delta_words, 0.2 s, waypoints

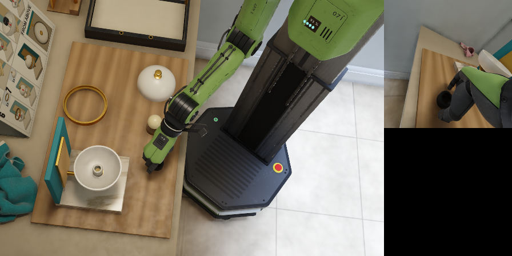R 94 1320 475, 0 100 0, -61 0 -79, 36, tips 15 12 124, 15 82 125, 6 44 74, -10 40 66. Base. Camera 1357, 14 90 41, 99 -15 0

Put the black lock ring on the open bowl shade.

R right 1 down 5 near 1 tipaway 0 close 1t500500500i500500500m500500500r500500500 B500500500
